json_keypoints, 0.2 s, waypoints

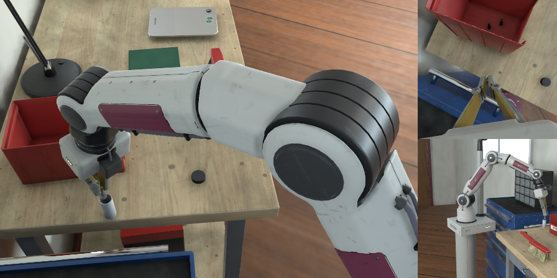R 507 383 105, 25 12 -96, 44 -90 0, 7. Camera -24 323 758, 65 -20 -73, -29 -96 0
{"arm": {"points": [478.0, 369.0, 220.0, 501.6, 395.5, 104.6, 513.3, 371.4, 104.6]}}

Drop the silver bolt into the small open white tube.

{"arm": {"points": [477.0, 366.1, 207.0, 502.2, 389.6, 91.6, 511.0, 371.5, 91.6]}}
